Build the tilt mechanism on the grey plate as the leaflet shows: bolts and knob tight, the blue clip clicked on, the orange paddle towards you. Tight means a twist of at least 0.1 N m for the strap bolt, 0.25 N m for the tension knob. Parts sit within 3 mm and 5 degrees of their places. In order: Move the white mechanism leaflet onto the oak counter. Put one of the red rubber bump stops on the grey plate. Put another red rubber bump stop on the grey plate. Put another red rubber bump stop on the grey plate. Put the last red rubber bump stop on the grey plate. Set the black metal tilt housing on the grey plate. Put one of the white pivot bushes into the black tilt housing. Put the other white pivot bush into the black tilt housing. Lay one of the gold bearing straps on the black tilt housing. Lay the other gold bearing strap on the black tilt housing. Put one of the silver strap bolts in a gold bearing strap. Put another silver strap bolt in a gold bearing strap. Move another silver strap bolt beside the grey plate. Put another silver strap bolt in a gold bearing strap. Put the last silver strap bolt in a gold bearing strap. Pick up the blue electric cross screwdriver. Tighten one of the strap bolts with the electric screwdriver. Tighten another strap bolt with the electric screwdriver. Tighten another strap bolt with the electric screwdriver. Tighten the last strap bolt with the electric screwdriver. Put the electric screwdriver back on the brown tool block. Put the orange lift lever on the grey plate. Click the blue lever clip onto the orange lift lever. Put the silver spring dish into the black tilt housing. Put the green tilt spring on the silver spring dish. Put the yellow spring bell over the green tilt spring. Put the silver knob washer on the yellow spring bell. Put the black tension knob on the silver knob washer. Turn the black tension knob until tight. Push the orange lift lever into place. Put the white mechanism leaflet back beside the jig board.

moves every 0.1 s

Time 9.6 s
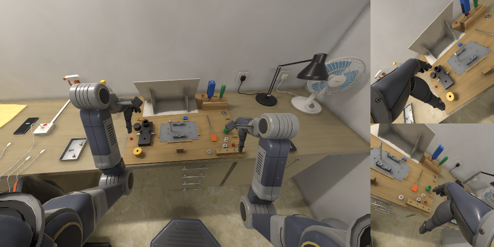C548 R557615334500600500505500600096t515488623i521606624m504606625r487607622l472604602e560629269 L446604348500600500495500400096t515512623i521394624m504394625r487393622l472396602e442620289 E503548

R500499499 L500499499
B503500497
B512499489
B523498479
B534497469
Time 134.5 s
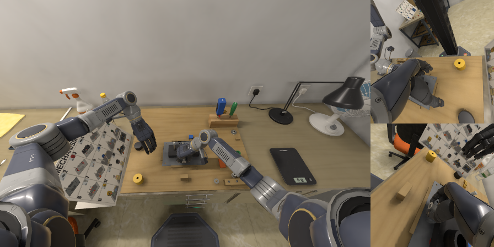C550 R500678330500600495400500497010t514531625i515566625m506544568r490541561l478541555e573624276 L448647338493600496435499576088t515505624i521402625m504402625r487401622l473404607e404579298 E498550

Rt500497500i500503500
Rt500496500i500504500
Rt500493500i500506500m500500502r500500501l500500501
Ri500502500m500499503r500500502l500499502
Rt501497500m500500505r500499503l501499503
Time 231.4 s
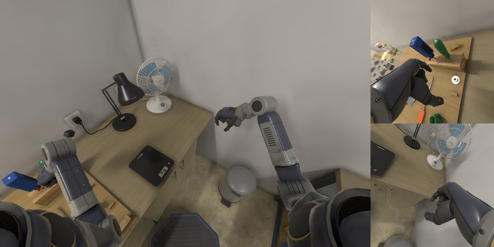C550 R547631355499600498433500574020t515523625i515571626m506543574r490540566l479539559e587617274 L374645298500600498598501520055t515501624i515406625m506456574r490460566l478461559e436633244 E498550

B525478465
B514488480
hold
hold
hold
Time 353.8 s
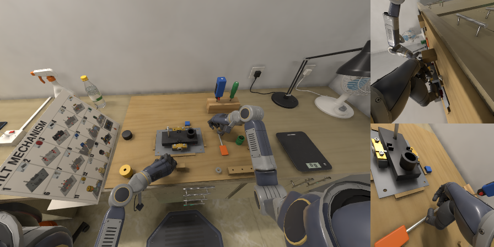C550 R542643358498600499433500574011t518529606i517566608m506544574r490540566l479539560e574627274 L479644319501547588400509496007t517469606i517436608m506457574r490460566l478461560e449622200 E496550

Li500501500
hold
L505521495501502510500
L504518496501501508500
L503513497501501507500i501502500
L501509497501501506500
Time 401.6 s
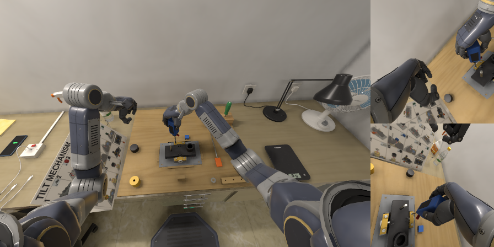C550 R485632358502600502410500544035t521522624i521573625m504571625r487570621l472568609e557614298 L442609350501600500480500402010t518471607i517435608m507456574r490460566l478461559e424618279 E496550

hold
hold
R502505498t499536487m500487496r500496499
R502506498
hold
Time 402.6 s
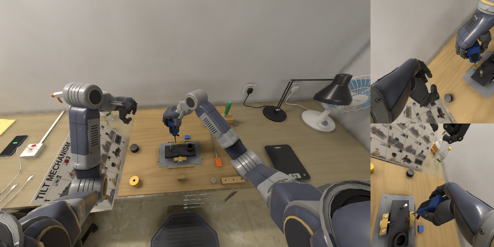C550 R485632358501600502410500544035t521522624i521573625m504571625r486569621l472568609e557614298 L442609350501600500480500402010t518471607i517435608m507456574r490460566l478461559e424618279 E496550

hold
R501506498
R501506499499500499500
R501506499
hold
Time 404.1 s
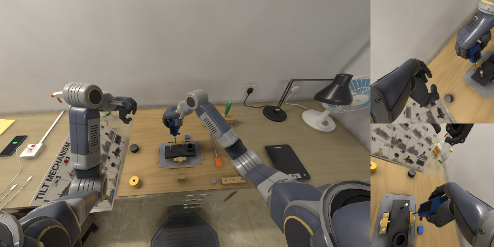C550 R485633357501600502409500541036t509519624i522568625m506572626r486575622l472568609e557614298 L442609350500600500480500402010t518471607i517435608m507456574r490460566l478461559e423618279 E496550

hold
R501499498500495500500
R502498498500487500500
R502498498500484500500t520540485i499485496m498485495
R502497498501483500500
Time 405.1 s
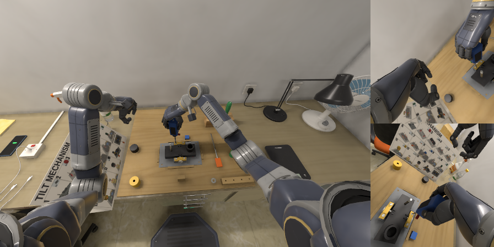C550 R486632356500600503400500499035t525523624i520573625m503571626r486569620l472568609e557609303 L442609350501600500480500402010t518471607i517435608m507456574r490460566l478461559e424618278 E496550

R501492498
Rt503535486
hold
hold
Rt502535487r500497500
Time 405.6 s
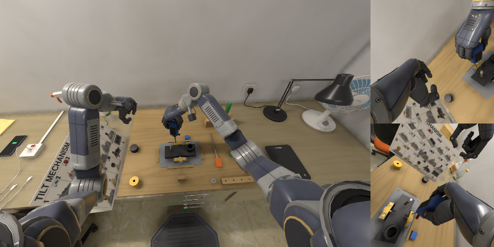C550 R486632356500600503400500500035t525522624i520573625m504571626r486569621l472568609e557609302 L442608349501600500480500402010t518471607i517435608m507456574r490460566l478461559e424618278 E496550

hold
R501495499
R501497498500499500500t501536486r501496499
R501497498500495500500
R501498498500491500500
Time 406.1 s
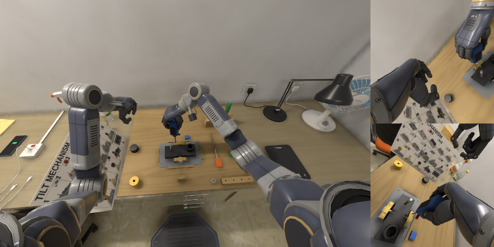C550 R486632357500600503400500496035t525522624i520573625m503570625r486568621l472568609e557608303 L442608349501600500480500402010t518471607i517435608m507456574r490460566l478461559e424618278 E496550

R502497498500490500500t499536487
R503499498500492499500
R502499499t495535487i501477494
R501498499
R501496499
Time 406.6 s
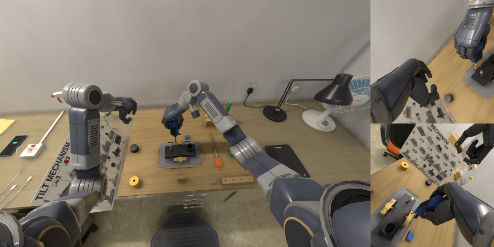C550 R487632357500600503401500485034t526523624i520573625m503570625r487567621l472568609e556606305 L442609350501600500480500402010t518471607i517435608m507456574r490460566l478461559e424618279 E496550

R500495498t495535487
hold
Rt494535487
R501499499
hold
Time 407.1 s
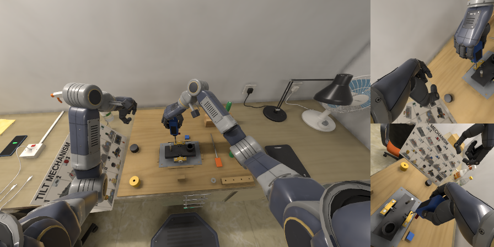C550 R487631357500600503401500485035t524522624i520573625m503570625r487568621l472568609e556606306 L442609350501600500480500402010t518471607i517435608m507456574r490460566l478461559e424618279 E496550

Rt494535487i500478494
R501498498
R501495497500501500500
R501493494500503500500
R501493488500507500500
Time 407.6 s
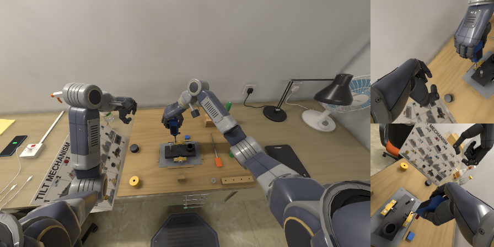C550 R487630356500600503401500487035t521522624i521573625m503571625r487569621l472568609e556606305 L442609350501600500480500402010t518471607i517435608m507456574r490460566l478461559e424618279 E496550

R501494482500511500500
R501496478500514500500
R501497476500516500500
R500498475500516500500
R500498475500516500500t495536487m501487495
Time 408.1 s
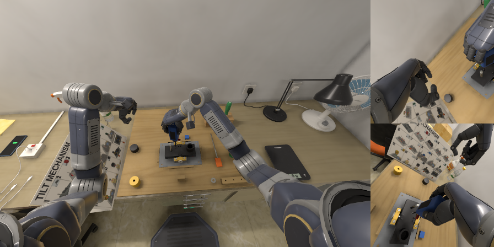C550 R487628345501600503401500514035t521522624i521573625m503571625r487569621l472568609e559615296 L442609350501600500480500402010t518471607i517435608m507456574r490460566l478461559e423618279 E496550

R501497476500516500500e504513483
R501497477500516500500e503511484
R500499477499515500500e500511484
R501500479499513500500e499510485
R501501486500509500500e499507489
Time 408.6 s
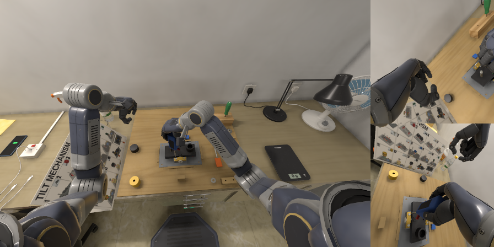C550 R487628333501600502409500541036t519521625i521572625m504571625r486570621l472568609e560623286 L442609350501600500480500402010t518471607i517435608m507456574r490460566l478461559e424618279 E496550

R500502492500505500500e499504494
R500501496
hold
hold
hold
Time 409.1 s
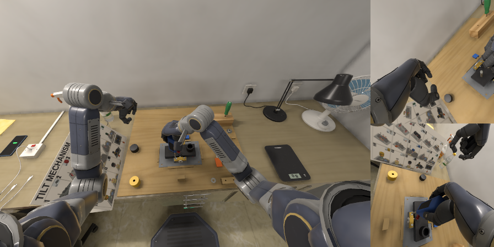C550 R487629331501600502411500545036t519521625i521572625m504571625r486570621l472568609e560624284 L442609350501600500480500402010t518471607i517435608m507456574r490460566l478461559e424618279 E496550

R501501499502498499500
R501503499503497498500
R501504499
R501504499
R501503499
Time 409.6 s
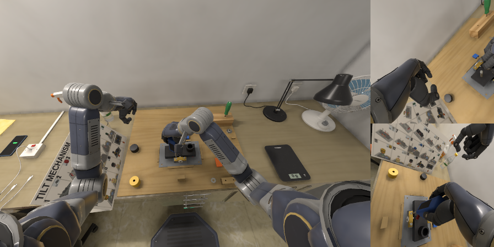C550 R487631331503600504410501543036t519521625i521572625m504571625r486570621l472568609e561624283 L442609350501600500480500402010t518471607i517435608m507456574r490460566l478461559e424618279 E496550

R501500499501500500500
hold
hold
Rt499537486i500480494
hold
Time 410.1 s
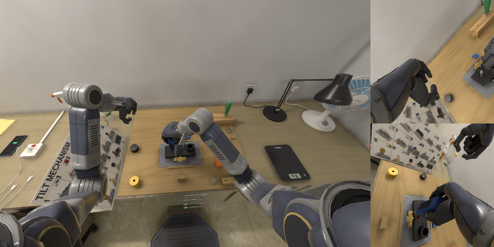C550 R487631332503600505410500543036t519521625i521572625m504571625r486570621l472568609e561625283 L442609350501600500480500402010t518471607i517435608m507456574r490460566l478461559e424618279 E496550

R501501499
R501503499
R501504499
hold
hold
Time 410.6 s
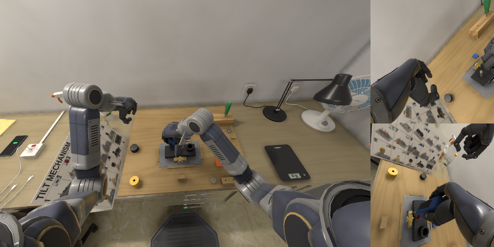C550 R487632332502600505410500543036t519521625i521572625m504571625r487570621l472568609e561625283 L442609350501600500480500402010t518471607i517435608m507456574r490460566l478461559e424618279 E496550

hold
R500504499
hold
R501504499
R501504499499501500500
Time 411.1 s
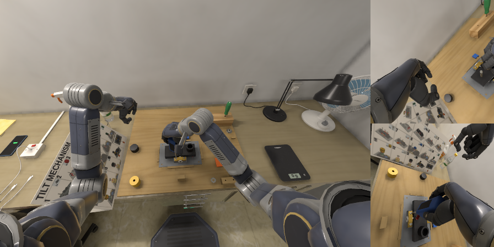C550 R487632332502600505410500543036t519521625i521572625m504571625r487570621l472568609e561625283 L442609350501600500480500402010t518471607i517435608m507456574r490460566l478461559e424618279 E496550

hold
hold
R501505499
hold
hold
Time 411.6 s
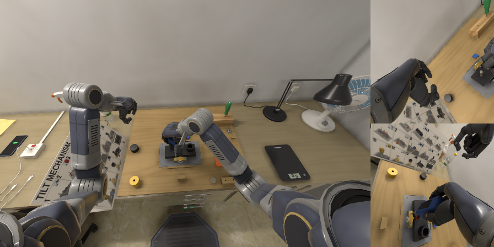C550 R487632332502600505410500544036t519521625i521572625m504571625r487569621l472568609e561625283 L442609350501600500480500402010t518471607i517435608m507456574r490460566l478461559e424618279 E496550

Rt500537486i499481495m501488496
hold
hold
hold
hold
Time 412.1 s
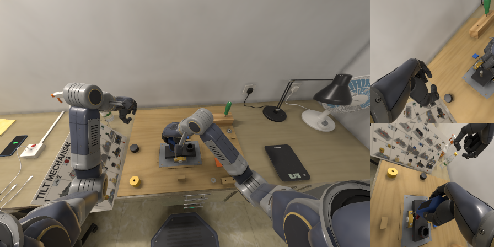C550 R487632332502600505410500544036t519521624i520572625m504571625r487569621l472568609e561625283 L442609350501600500480500402010t518471607i517435608m507456574r490460566l478461559e424618279 E496550

hold
R501505499
hold
hold
hold
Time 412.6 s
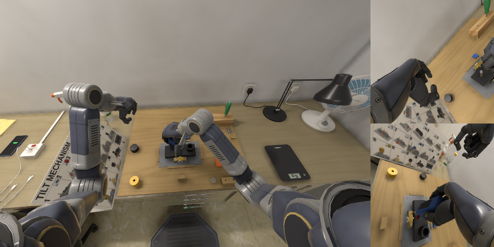C550 R487632332502600505410500544036t519521624i520572625m504571625r487569621l472568609e561625282 L442609350501600500480500402010t518471607i517435608m507456574r490460566l478461559e424618279 E496550

R500505499500501499500
hold
R501505498
hold
hold
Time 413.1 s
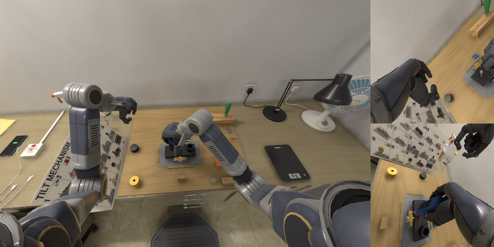C550 R487633332503600505410500545036t519521624i520572625m504571625r487569621l472568609e561625282 L442609350501600500480500402010t518471607i517435608m507456574r490460566l478461559e424618279 E496550

R501505499
R501506499
hold
hold
R501505499
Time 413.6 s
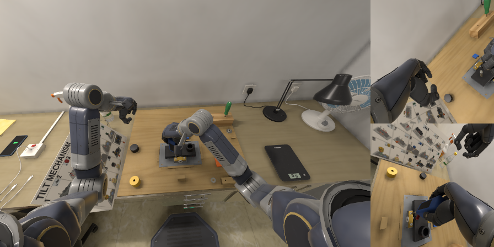C550 R487633332503600505410500544036t518520624i520571625m504571625r487570621l472568609e561625282 L442609350501600500480500402010t518471607i517435608m507456574r490460566l478461559e424618279 E496550

hold
Rt504538486i500482495
Rt508539486i499484495m500488496r501493498
R501499500500500500500t513540486i499486496
Rt517541486i499488497r500492498
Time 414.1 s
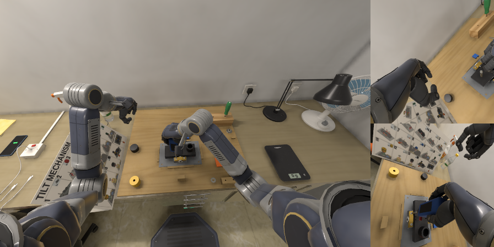C550 R487633332503600505409500541036t508519624i521567624m505572625r487575622l472568609e560625282 L442609350501600500480500402010t518471607i517435608m507456574r490460566l478461559e423618279 E496550

R500499500
Rt520541485r500492498
hold
R500499499500501500500t521541485
R501499499500494500500
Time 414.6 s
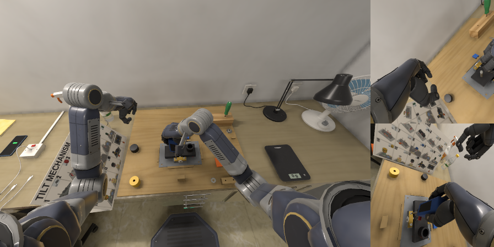C550 R487633331502600505408500539037t513519624i522569625m505572625r486573621l472568609e561625282 L442609350500600500480500402010t518471607i517435608m507456574r490460566l478461559e423618279 E496550

R502498498501487500500
R502498498501483500500t517541484i498485495
R502497498500483500500t514539485i498483495
R502497498500483500500i498481495m499486496r501495499
R502496498500484500500t508536486i498479494r501495499
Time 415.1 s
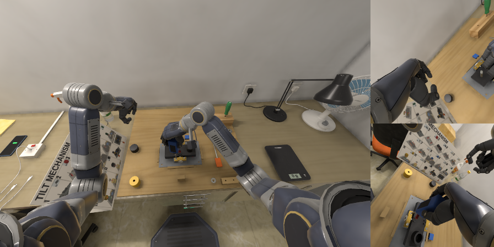C550 R488632331501600506400500506035t526523624i520573625m504571626r486569621l472568609e562622286 L442609350501600500480500402010t518471607i517435608m507456574r490460566l478461559e424618279 E496550

R502496498500491500500t504535486i499478494
R501495498
R501493498t500535487r501497499
R501492498
Rt499535487
R501492498
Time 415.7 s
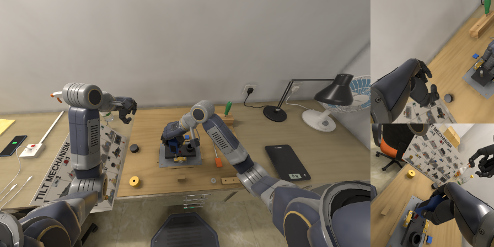C550 R488632331501600505400501501034t526523624i519573625m503570626r487567620l472568609e563621288 L442609350501600500480500402010t518471607i517435608m507456574r490460566l478461559e424618278 E496550

Rt494536486i501479494m501489496r501497500
hold
hold
hold
R500502500
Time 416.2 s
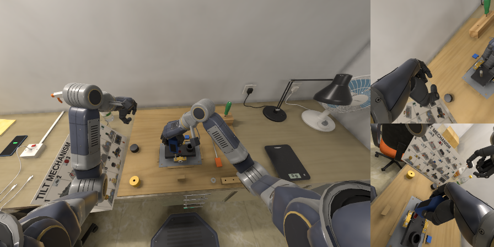C550 R488630331500600506400500501035t524523624i520573625m504571626r487568621l472568609e562621289 L442609350501600500480500402010t518471607i517435608m507456574r490460566l478461559e424618279 E496550

R500502500
R501501498
hold
hold
Rt497536486r500495499
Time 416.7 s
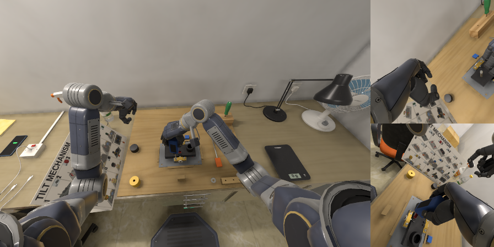C550 R488631331501600505400500501035t524523624i520573625m504571626r487568621l472568609e562621289 L442609350501600500480500402010t518471607i517435608m507456574r490460566l478461559e424618279 E496550

hold
R500501500
R501502499500498500500
R501502498500495501500
R502501499501492501500
